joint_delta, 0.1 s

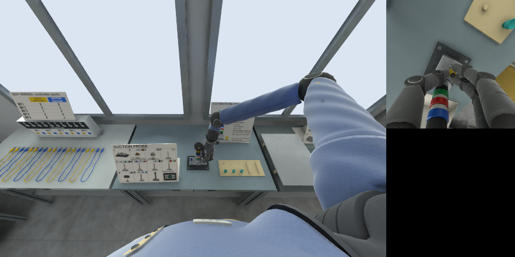R joints 84 40 -122 111 -50 -9 -40, 592 -175 86, -7 16 -98, -96 -26 3, 1, tips 0 -13 176, 15 11 178, -15 12 177. Torso joints 935. Base. Head -9 48. Camera 135 -19 949, 66 -10 -75, -16 -99 0

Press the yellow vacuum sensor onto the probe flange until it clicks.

R499500500498501500499499t500508497i500494498m500494498 B500500500
